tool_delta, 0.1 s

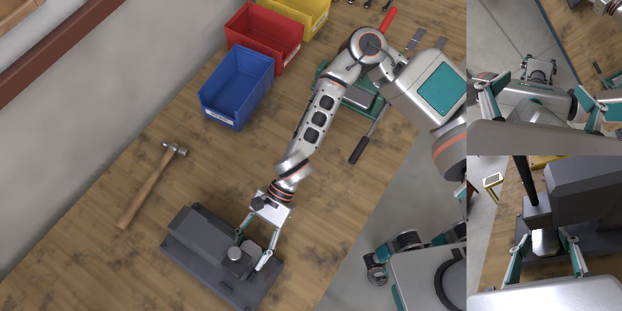R -43 995 239, -46 62 -64, -81 1 59, 69. L 352 639 170, 0 100 0, -15 0 99, 144. Camera 1062, -7 88 47, 100 8 0

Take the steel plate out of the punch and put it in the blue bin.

R502500501500499500500 L499501500
